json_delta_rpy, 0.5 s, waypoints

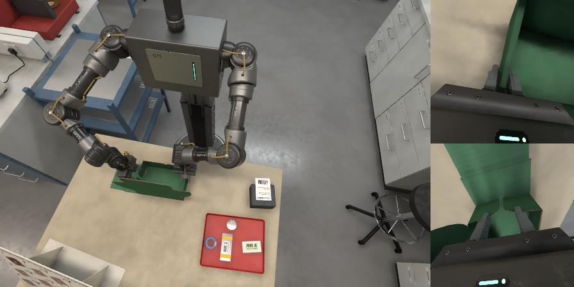R 467 -192 945, 0 17 -98, -100 -3 0, 53. L 435 61 892, 35 1 -94, 4 -100 0, 20. Base. Camera 755 279 2036, -44 -8 -89, -19 98 0

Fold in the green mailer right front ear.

{"right": {"position": {"x": -0.8, "y": -0.2, "z": -8.0}, "rotation": {"roll": -0.2, "pitch": 0.3, "yaw": 0.0}, "grip": 0.49}, "left": {"position": {"x": 3.2, "y": 0.5, "z": 51.7}, "rotation": {"roll": -0.3, "pitch": 9.7, "yaw": -0.3}}}
